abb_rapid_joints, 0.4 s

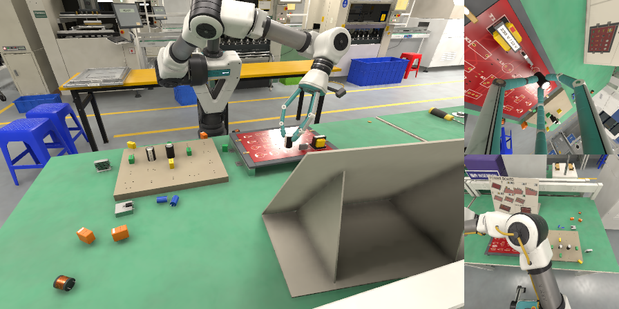R joints 147 -13 -108 84 113 -100 150, 624 113 68, 24 -48 -85, 36 -77 53, 22, tips 0 -16 200, 16 7 203, -17 7 203. Torso joints 114. Base. Camera 1186 -255 398, -81 26 -53, 30 95 0
MoveAbsJ [146.5,-12.5,-107.8,83.9,113.1,-99.9,150.3], vmax, fine, tool0;
g_MoveTo 21.5;
Set_thumb [0.0,-15.6,199.6];
Set_index [16.5,6.8,202.9];
Set_middle [-16.7,6.8,202.9];
Set_torso [113.9];
Set_base [0.0,0.0,0.0];

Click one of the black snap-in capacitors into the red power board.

MoveAbsJ [146.3,-12.7,-107.9,84.1,112.8,-99.6,150.8], vmax, fine, tool0;
g_MoveTo 6.8;
Set_index [4.7,5.0,200.1];
Set_middle [-4.9,4.9,200.1];
Set_base [0.2,0.1,0.0];
